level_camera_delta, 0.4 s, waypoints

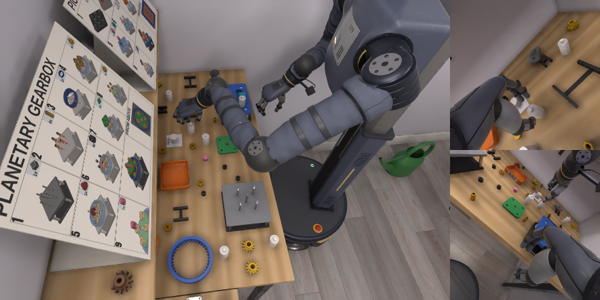R 204 838 763, 0 100 0, -97 0 -25, 40, tips 15 19 124, 24 74 125, 6 74 125, -10 40 66, -22 40 59. L -111 842 708, 0 100 0, 100 0 -10, 38, tips 15 -20 124, 24 -74 125, 6 -74 125, -10 -40 66, -21 -39 60. Base. Camera 1710, 2 83 56, 100 -3 0

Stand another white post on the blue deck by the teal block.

R500500500500500500501t500500500i500500500m500500500r500500500l500500500 L500526500500500500486t500492500i500507500m500509500r500499500l500500500 B500500500
